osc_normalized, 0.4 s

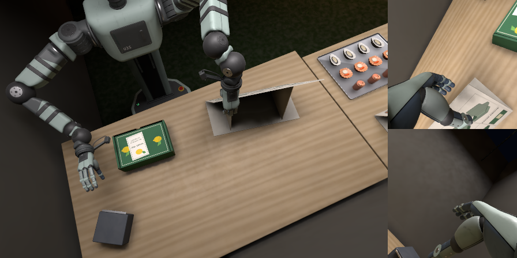R 634 -293 974, 88 8 -47, 47 5 88, 81, tips 13 -12 103, 18 91 104, 4 91 104, -11 92 102. L 537 238 1038, -46 7 -89, -88 13 46, 62, tips 12 -2 105, 18 -76 105, 3 -76 105, -10 -77 102. Base. Camera 863 42 1732, -36 7 -93, 35 93 -6

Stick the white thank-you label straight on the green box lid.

[0.001, -0.002, -0.001, 0.000, 0.000, 0.000, -1.00, 0.000, 0.000, 0.000, 0.000, 0.000, 0.000, 0.000, 0.000, 0.000, 0.000, 0.000, 0.000, 0.099, -0.049, 0.201, -0.002, -0.011, -0.013, -0.54, 0.000, 0.000, 0.000, 0.000, 0.000, 0.000, 0.000, 0.000, 0.000, 0.000, 0.000, 0.000, 0.000, 0.000, 0.000]
